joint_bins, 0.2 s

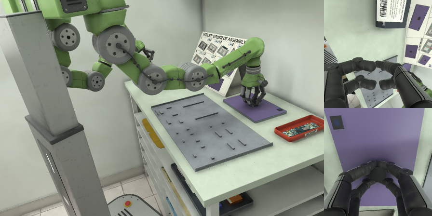R joints 19 35 30 40 134 129 -38, 628 -381 23, 3 -1 -100, -89 45 -3, 0, tips 20 -9 144, 18 5 145, -18 5 145, -18 -7 145. L joints 4 -27 79 88 131 163 -94, 470 131 179, 35 -34 -87, 75 -45 48, 0, tips 0 0 147, 18 -11 108, -18 -11 108, -18 11 109. Torso joints 665. Base. Camera -306 -848 540, 58 68 -45, 72 -68 -12

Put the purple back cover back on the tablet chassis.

128 128 129 128 127 129 128 0 128 128 128 128 128 128 128 128 128 128 128 128 128 128 128 128 128 128 128 0 128 128 128 128 128 128 128 128 128 128 128 128 128 128 128 128
